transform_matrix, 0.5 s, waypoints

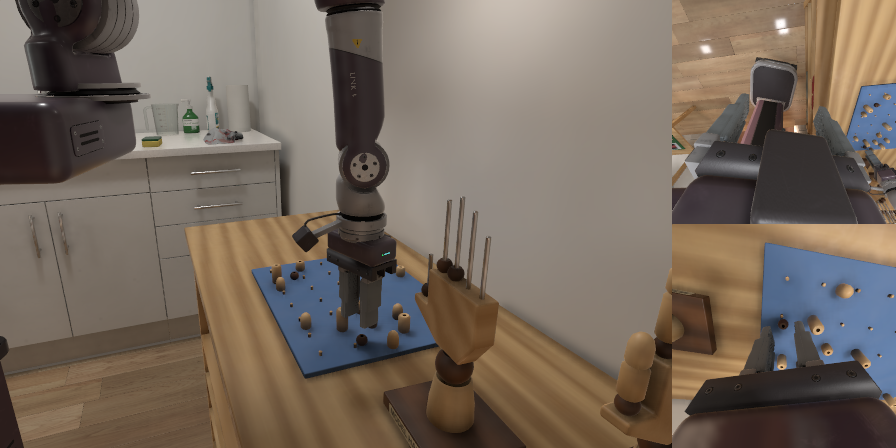R 31 -529 64, 0 1 -100, 81 59 0, 30. L 347 -48 276, 0 0 -100, 0 -100 0, 94. Base. Camera -555 -450 394, 95 -7 -31, -8 -100 0
right matrix: -0.586 0.811 -0.002 0.031 0.811 0.586 0.007 -0.529 0.007 0.002 -1.000 0.064; gripper: 0.030
left matrix: 1.000 0.000 0.001 0.347 0.000 -1.000 0.000 -0.048 0.001 0.000 -1.000 0.276; gripper: 0.094
base: 0.000 0.000 0.000

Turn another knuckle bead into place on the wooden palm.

right matrix: -0.586 0.810 -0.002 0.028 0.810 0.586 0.007 -0.530 0.007 0.002 -1.000 0.026
left matrix: 1.000 0.000 0.002 0.347 0.000 -1.000 -0.001 -0.048 0.002 0.001 -1.000 0.276
base: 0.000 0.000 0.001
